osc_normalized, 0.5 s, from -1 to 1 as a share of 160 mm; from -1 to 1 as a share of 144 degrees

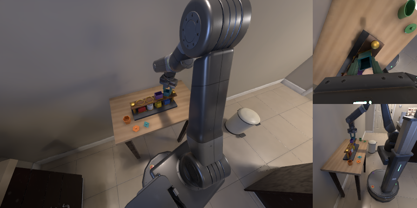R 248 450 973, 0 0 -100, 40 -92 0, 36. Base. Head 54 52. Camera -127 63 1519, 35 50 -79, 81 -58 0

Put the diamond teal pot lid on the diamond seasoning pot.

[-0.030, -0.010, 0.124, 0.000, 0.000, 0.000, 0.15, 0.000, 0.000, 0.000, 0.000, 0.000]
